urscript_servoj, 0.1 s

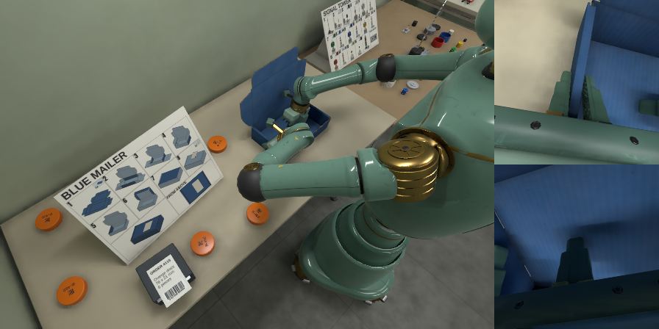R joints 66 6 -81 71 90 -84 84, 477 53 15, 0 26 -96, 4 -96 -26, 0. L joints 70 42 -103 115 40 -83 120, 482 168 34, 63 0 -78, 3 -100 3, 16. Torso joints 339. Base. Camera 55 664 868, 41 -37 -83, -67 -74 1
servoj([1.1434, 0.1051, -1.4218, 1.2354, 1.5776, -1.4631, 1.4694]) # right
rq_move(255) # right
servoj([1.2168, 0.7349, -1.7920, 2.0000, 0.6977, -1.4479, 2.0997]) # left
rq_move(218) # left
set_torso([0.339])
set_base([0.000, 0.000, 0.0000])

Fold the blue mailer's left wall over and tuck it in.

servoj([1.1353, 0.0933, -1.4234, 1.2049, 1.5774, -1.4569, 1.4504]) # right
rq_move(254) # right
servoj([1.1950, 0.7125, -1.8074, 1.9340, 0.6792, -1.4155, 2.0860]) # left
rq_move(233) # left
set_torso([0.337])
set_base([0.000, 0.000, -0.0006])
